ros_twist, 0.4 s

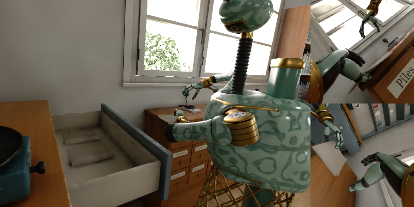R 224 -480 895, 50 -5 -87, 72 58 38, 72, tips 13 -3 104, 18 82 105, 4 82 105. L 277 -319 779, 30 -77 -56, -20 52 -83, 35, tips 13 -16 105, 17 -63 105, 4 -63 105. Camera 217 682 1088, 19 -96 -22, -98 -21 7

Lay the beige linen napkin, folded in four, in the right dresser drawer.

right_twist: {linear: {x: 0.000, y: 0.000, z: 0.000}, angular: {x: 0.00, y: 0.00, z: 0.00}}
right_gripper: {position: 0.073}
right_thumb: {thumb_x: 0.000, thumb_y: 0.000, thumb_z: 0.000}
right_index: {index_x: 0.000, index_y: 0.000, index_z: 0.000}
right_middle: {middle_x: 0.000, middle_y: 0.000, middle_z: 0.000}
left_twist: {linear: {x: -0.003, y: 0.004, z: -0.001}, angular: {x: 0.00, y: 0.00, z: 0.00}}
left_gripper: {position: 0.025}
left_thumb: {thumb_x: 0.000, thumb_y: -0.014, thumb_z: -0.001}
left_index: {index_x: 0.000, index_y: 0.010, index_z: 0.000}
left_middle: {middle_x: 0.000, middle_y: 0.010, middle_z: 0.000}
